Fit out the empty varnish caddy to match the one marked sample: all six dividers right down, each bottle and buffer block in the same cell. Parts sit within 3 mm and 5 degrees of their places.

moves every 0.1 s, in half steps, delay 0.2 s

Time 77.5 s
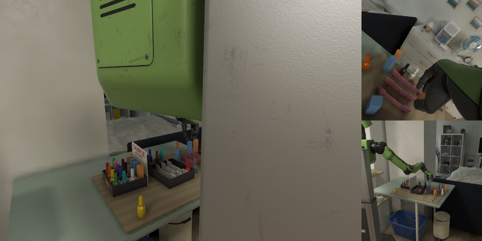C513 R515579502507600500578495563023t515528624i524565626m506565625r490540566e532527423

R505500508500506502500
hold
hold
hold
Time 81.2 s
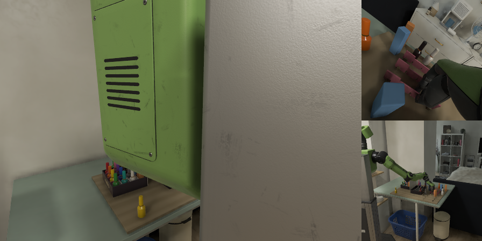C513 R516613504501600498580500560000t515538624i524552626m506553625r490540566e527550424

Ri498494498r500500497
R500498500504500500500t501507498i499494498r500500497
R500494498510500501500t501506498i499495498m499497499
R500488496516500501500t501505498m499498499r500500497
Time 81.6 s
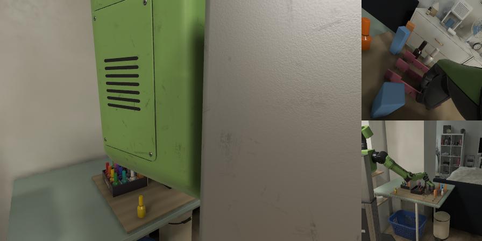C513 R516613505501600499580500560000t515539624i523553625m507553624r490540562e528550423

R500482496520496502500i499496499
R502472500524492502500t501505499i499497499m500499500r500501498
R502462504526486502500
R499454508526478502500r500501499
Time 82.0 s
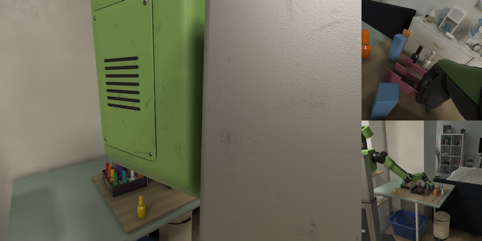C513 R517608505499599516577491563000t515538624i523552625m506553625r490541559e537552419

R499446512526474500500i500497499r500501499
R495446512524472500500m500498499r500501500
R491452507520470500500t501504499
R490460499518470498500
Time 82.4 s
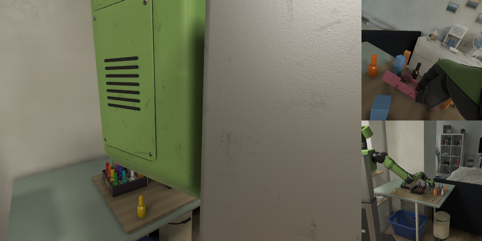C513 R516597508494595532565479573000t515538624i524553626m506554625r490542558e551548417

R487468491514468497500
R485478483510466495500
R484484478507464495500
R482488476505464494500
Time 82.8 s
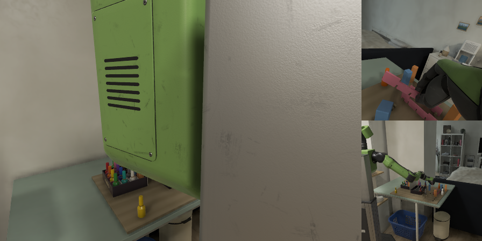C513 R513589506487591540542469585000t515538624i524552625m506554625r490542558e563538417

R480490474503464494500
R478492472501464494500
R476494472499464494500
R474494472497464492500
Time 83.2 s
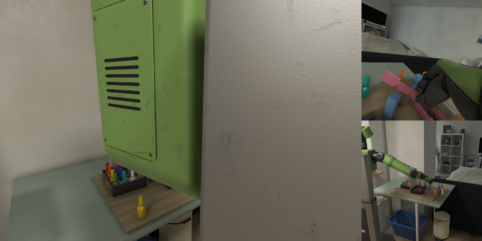C513 R508587500480591537515466593000t515538624i524552625m506554625r490542558e571526419

R474492472495466492500
R474494474493466491500
R472496475491466489500
R472496477491466487500
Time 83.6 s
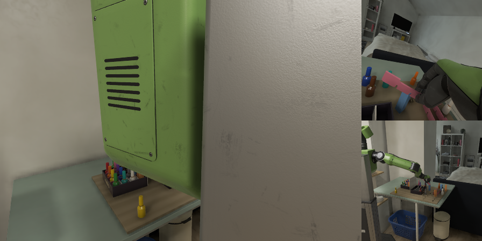C513 R503586495478593529492469595000t515538624i524552625m506554625r490542558e571511425

R470496481491468485500
R469500483489470483500
R467504483487470483500
R465506485488470481500
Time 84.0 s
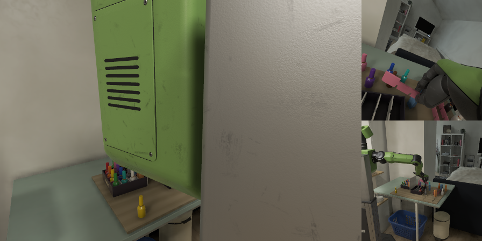C513 R496585489484597516462479590000t515538624i524552625m506554625r490542558e562494433

R463508485488472481500
R463510487490476481500
R467512489489478483500
R473512490491484485500
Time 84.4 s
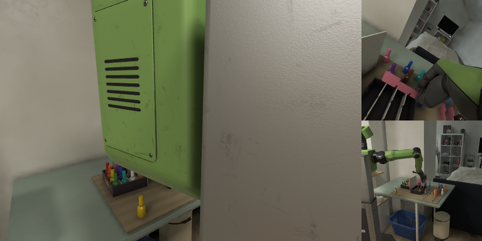C513 R490587486495600506445492583000t515538624i524552625m506554625r490542558e544482441

R481508492495488490500
R490504495
R496502498498498498500
hold
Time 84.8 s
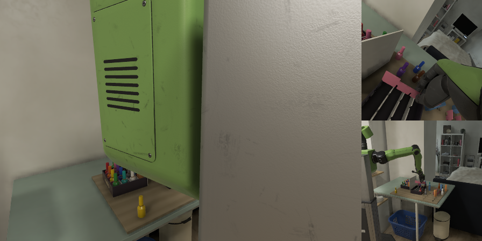C513 R486589484502600501437501577000t515538624i524552625m506554625r490542558e534479443

hold
hold
R500504500
R500516500e504518500
R500532500e502534500
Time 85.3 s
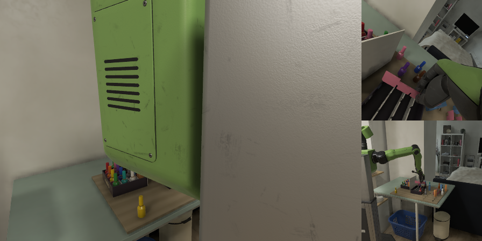C513 R486590484503600501436501577000t515538624i524552625m506554625r490542558e533479443

R500542500e500542500
R500538500e502538500
R500522500e502524500
hold
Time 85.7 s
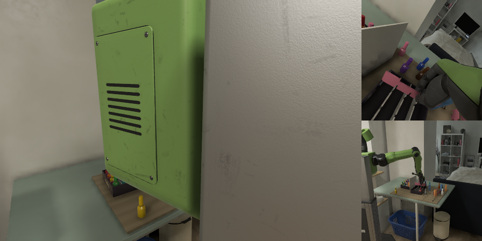C513 R486598484503600501436501577000t515538624i524552625m506554625r490542558e533487443

hold
hold
hold
hold
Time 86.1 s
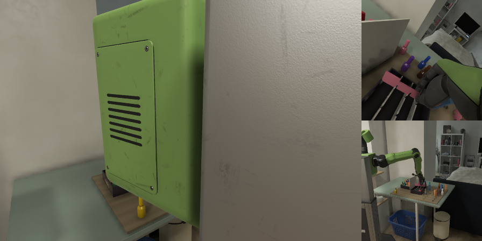C513 R486598484503600501436501577000t515538624i524552625m506554625r490542558e533488443

R500494498506504503500
R500488498509510507500
R500486498509510507500
R500490498508508505500
hold
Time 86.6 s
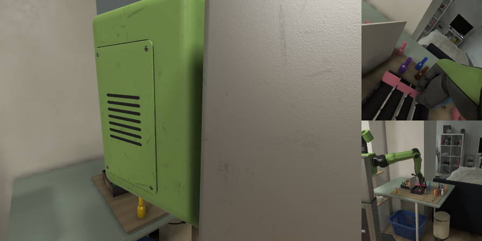C513 R486596484499600506441495580000t515538624i524552625m506554625r490542558e536488442

R498498500
hold
hold
hold
R500510500e504512500
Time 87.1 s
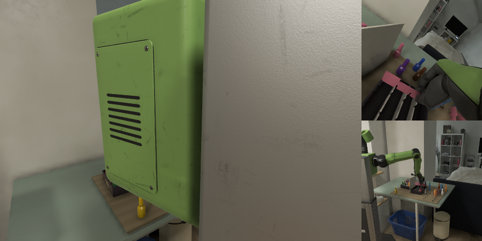C513 R486596484498600508442493581000t515538624i524552625m506554625r490542558e537488442

R500524500e504528500
R500536500e502538500
R500536500e500536500
R500526500e500526500
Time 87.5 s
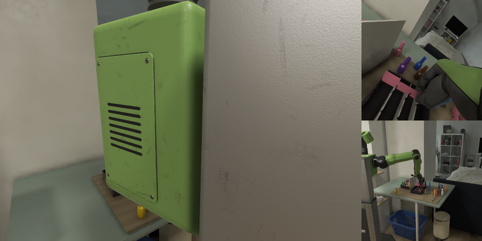C513 R486601484498600508442493581000t515538624i524552625m506554625r490542558e538493442

hold
hold
hold
hold
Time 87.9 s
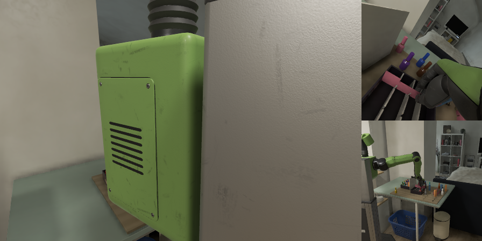C513 R486604484498600508442493581000t515538624i524552625m506554625r490542558e537496442

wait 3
R498502500
R500504500e502506500
R500506500e506508499
R500506500e502508500
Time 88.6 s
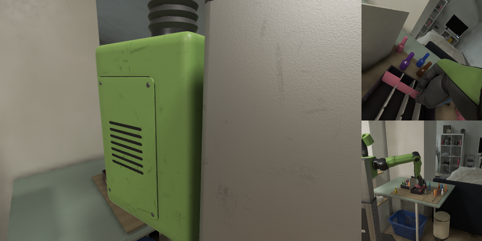C513 R486604484499600508442493581000t515538624i524552625m506554625r490542558e537497442

R498506500e500508500
R498508498e502508500
R500508498e502510500
R500508500t502505498m500499500e502510500
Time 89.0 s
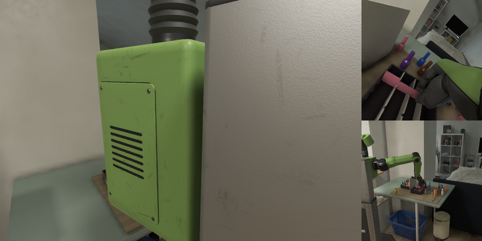C513 R486606484498600508442493581000t515538624i524552625m506554625r490542558e537499442

R498508500e500510500
R498510500e500510500
R500510500e500510500
R500508500e502510500
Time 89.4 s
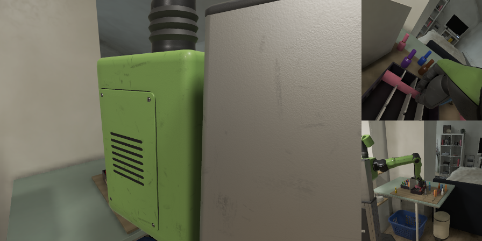C513 R486608484498600508442493581000t516538624i524552625m506554625r490542558e538501442

R500508500e502508500
R500506500e502508500
R500506500e500508500
R500504500e500506500
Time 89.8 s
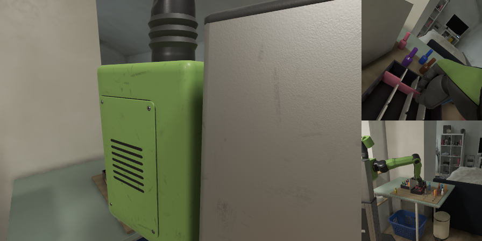C513 R486610484498600508442493581000t516538624i524552625m506554625r490542558e538502442

R500504500e500504500
Re500504500
hold
hold
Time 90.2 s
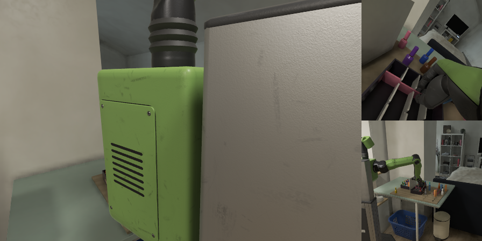C513 R486610484498600508442493581000t516538624i524552625m507554625r490542558e537503442

R500502500t500503499i499498499
Rt500501500i500499500m500499500
Rt500499500i500502500m500502500
Rt500497500i500503500m500503500
Rt500496500i500504500m500505500
Rt500496500i500504500
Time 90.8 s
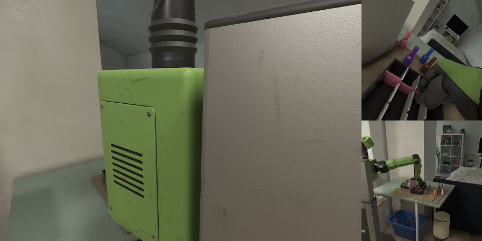C513 R486611484498600508442493581002t515537624i524553625m507555625r490542558e537503442

Rt500499500m500504500
Rm500503500
R500496500502500500500m500503500
R500488500508500503500
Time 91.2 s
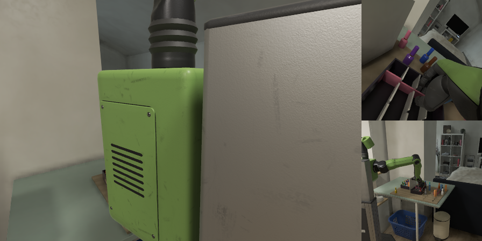C513 R486611484498600508442493581009t515534624i524557625m507559625r490542558e537503442

R500480498512500503500
R502476496516500503500
R508474499518506506500m500499500
R520476506519514508500i500502500m500500501r500500501
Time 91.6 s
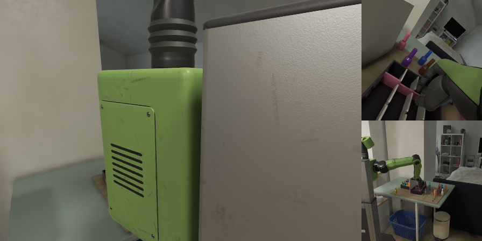C513 R486608484497599514442487581010t515534624i524557625m507561625r490542558e543504441

R533478513519520508500t500494500i500508500m500505500r500499504
R541480518519526508500i500508500r500499505
R542484520517530508500r500499505
R542488522515530507500r500499504
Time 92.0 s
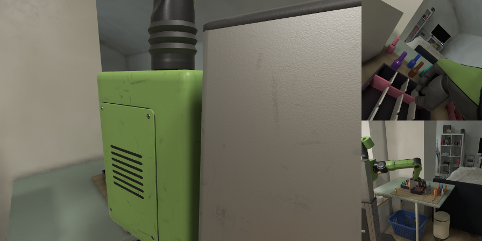C513 R492602487495595531456470585019t515531624i524563625m507564625r490541562e558513435

R542492526513532507500e550578462
R544496526509534507500t500499501e535576467
R542502524507534507500r500500501e525580466
R538506523505534507500
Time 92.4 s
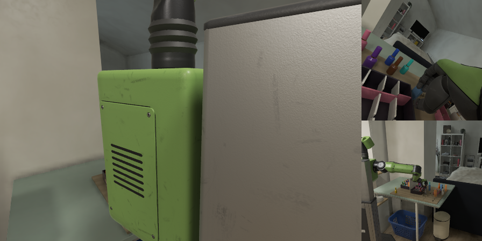C513 R501600492498592540476461589023t515529624i524566625m507566625r490540565e569529428

R536506525503534506500
R534504527501536506500
R532504529501536506500
R527502533499534508500
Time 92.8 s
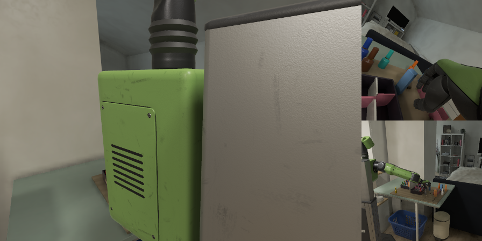C513 R509602497504591542502458591023t515528625i524566625m507566625r490540566e570547422

R523500534497534508500
R521500536495534508500
R519498538495534508500
R515498537493534507500
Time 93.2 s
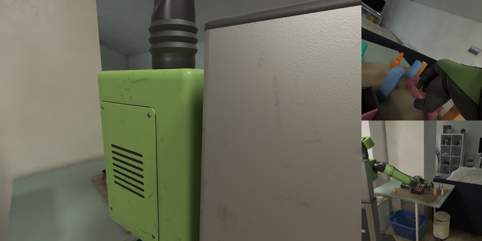C513 R515603505510592538532461586023t515528625i524566625m507566625r490540566e562560420

R513498535489532507500
R511498533489530509500
R511498531487530509500
R510496527483530509500
